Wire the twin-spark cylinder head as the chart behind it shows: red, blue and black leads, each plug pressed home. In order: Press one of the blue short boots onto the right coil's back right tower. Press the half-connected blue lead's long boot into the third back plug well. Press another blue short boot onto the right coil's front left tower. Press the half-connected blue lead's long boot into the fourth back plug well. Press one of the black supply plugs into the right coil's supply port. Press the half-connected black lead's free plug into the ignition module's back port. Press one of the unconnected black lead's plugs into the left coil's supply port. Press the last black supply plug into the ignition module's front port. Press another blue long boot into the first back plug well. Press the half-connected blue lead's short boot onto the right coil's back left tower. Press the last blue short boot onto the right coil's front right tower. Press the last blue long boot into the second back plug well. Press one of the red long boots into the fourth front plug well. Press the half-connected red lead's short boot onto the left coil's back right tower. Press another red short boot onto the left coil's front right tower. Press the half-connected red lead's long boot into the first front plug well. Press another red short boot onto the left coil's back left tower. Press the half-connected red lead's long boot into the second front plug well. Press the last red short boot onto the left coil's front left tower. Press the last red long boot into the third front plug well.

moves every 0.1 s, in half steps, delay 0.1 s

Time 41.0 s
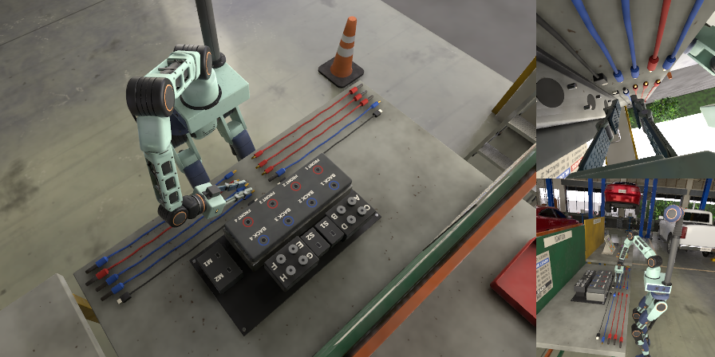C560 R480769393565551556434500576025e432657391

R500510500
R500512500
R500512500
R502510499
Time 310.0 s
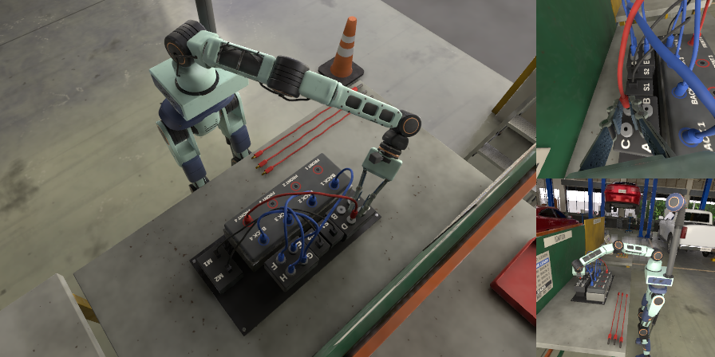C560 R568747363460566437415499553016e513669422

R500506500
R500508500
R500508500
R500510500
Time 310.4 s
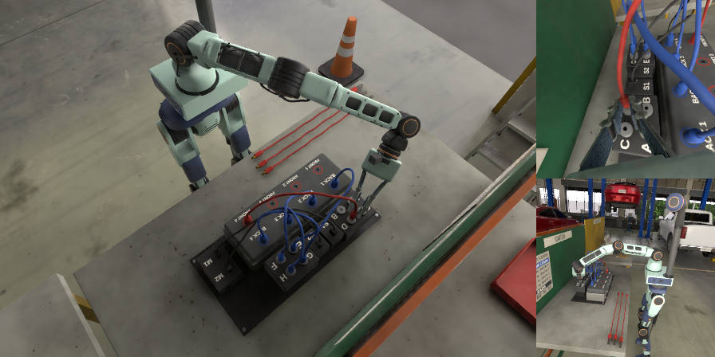C560 R568748363460566437415499553016e513670422

R500512500
R498514501
R498514501
R498516501
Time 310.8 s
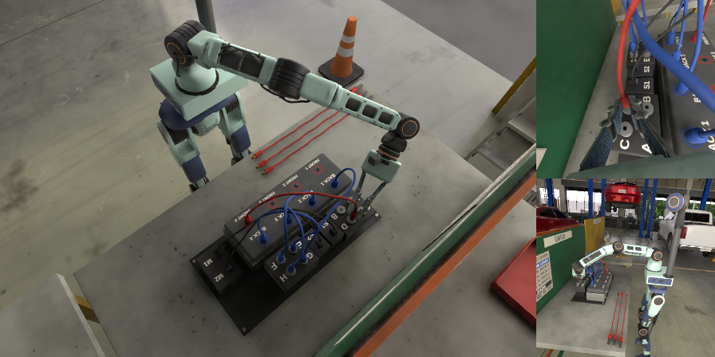C560 R568749363460566436415499553016e513671422

R498516501
R498514501
R498518501
R500520500
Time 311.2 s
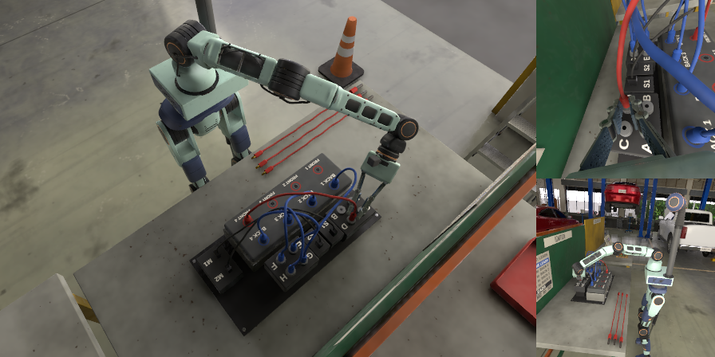C560 R568751363460566436415500553016e513672422

R500522500
R500526500
R500528500
R500526500
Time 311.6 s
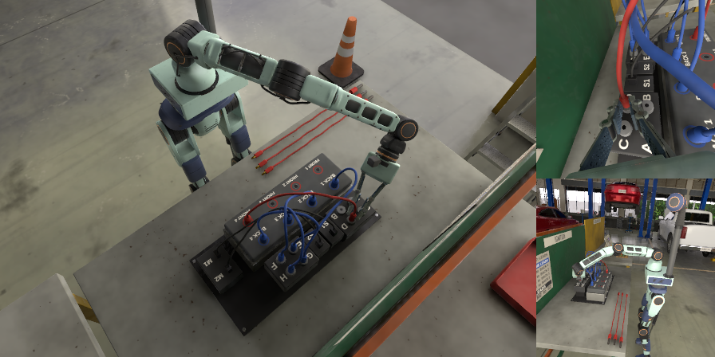C560 R568752363459565436415499553016e514674422

R499530498
R499534498
R503504498500500500500
R501504497503500501500
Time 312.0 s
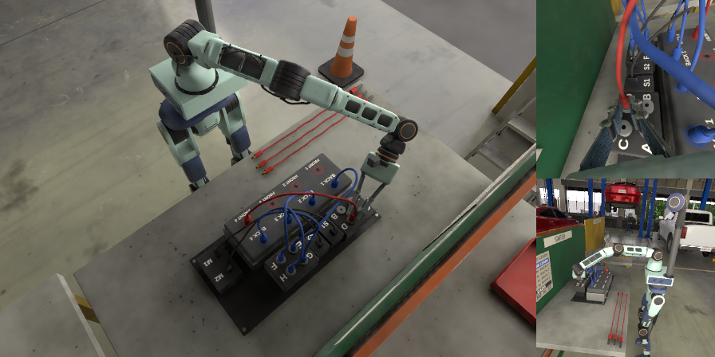C560 R568752363459564435415500553016e514675423

hold
hold
hold
hold
R497502499502498499500
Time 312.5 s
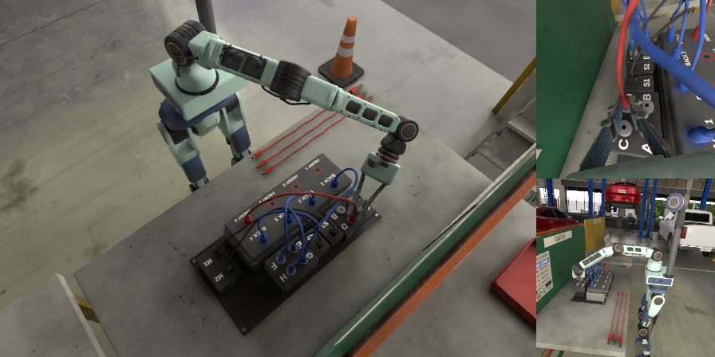C560 R568752363459565436415499553016e514674423

R497498499
R500496500
R500494500
hold
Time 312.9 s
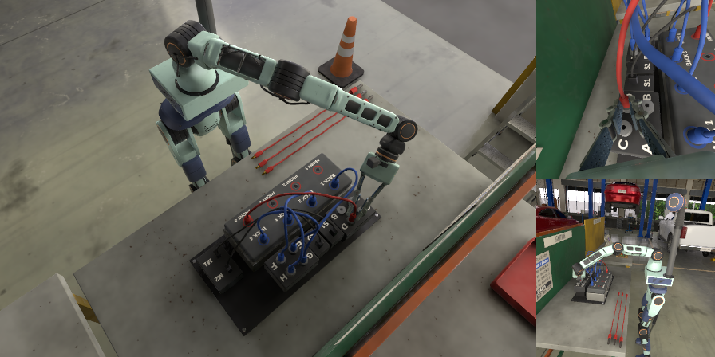C560 R568752363460566436415499552016e513673422

hold
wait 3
R500498500500500500515
R498502501500500500508
hold
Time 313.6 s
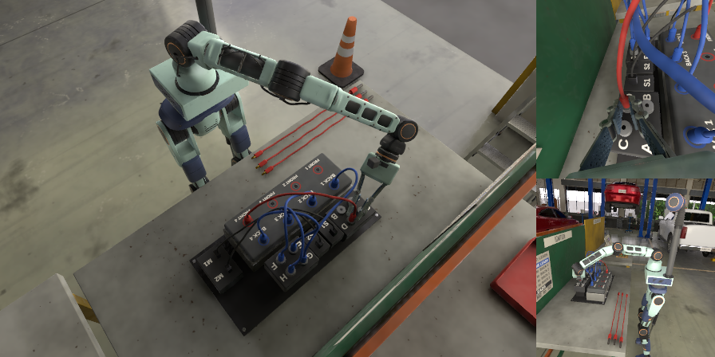C560 R568752363460566437415499552016e513673422

R502504503
R506494510
R510484520
R518472529
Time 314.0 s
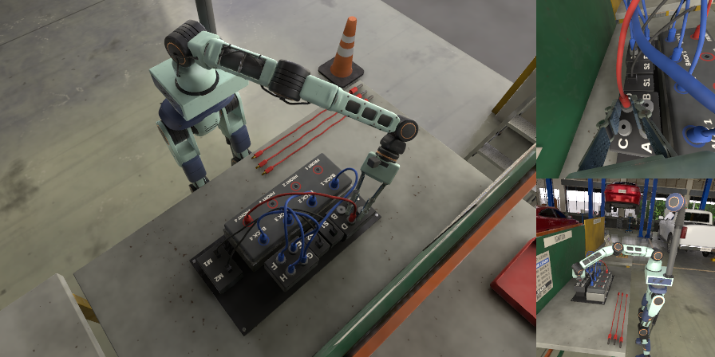C560 R568752364460566437415499553024e514673422

R523464537
R527454551504498502500
R530450564506494506500
R530452571510490508500
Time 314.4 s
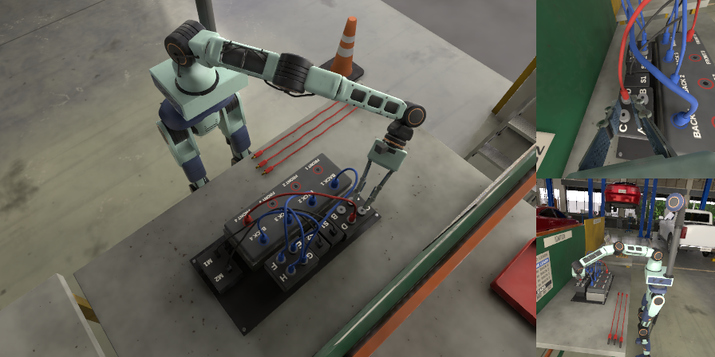C560 R573744372460567437414498552024e516670427

R526460576515486509500
R517468572520480513500
R510474569521478515500
R501482563522476517500
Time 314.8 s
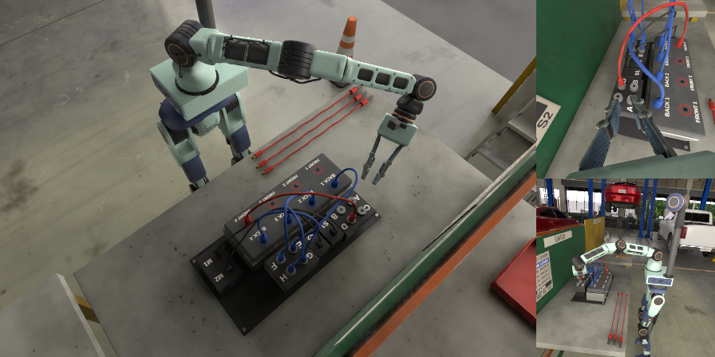C560 R579735388462571440410486541024e518665433

R493488554521476518500
R486492546519476519500
R484494543519476519500
R482496542519476519500
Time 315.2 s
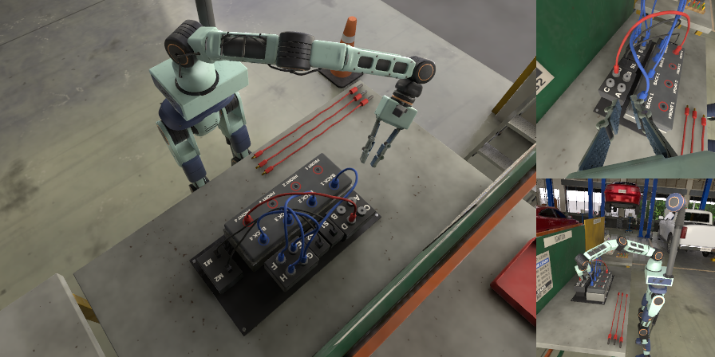C560 R578732400464574444407472523024e517659434

R479498539519476519500
R477500538519476519500
R476498534517476520500
R473500533517474520500
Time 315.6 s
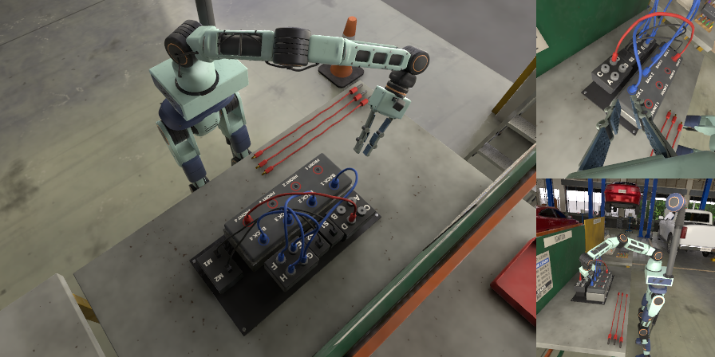C560 R572731410463577448410456498024e514654432

R471500532516474518500
R469500529516474518500e486476492
R466502526517476520500e488474500
R467502523515476521500
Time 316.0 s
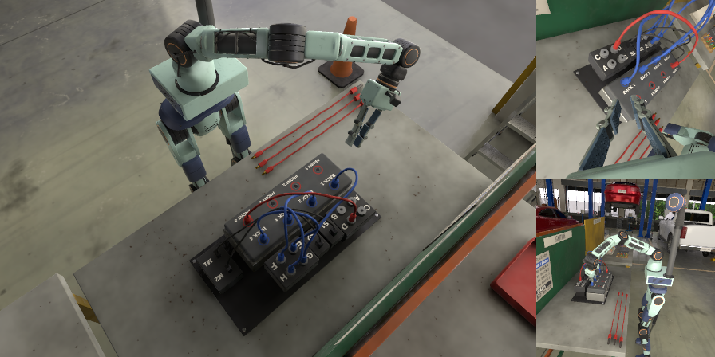C560 R566730416463578449419446477024e511649430

R468502520515476521500
R465504519517474520500
R465506519517474520500
R465504519515476521500
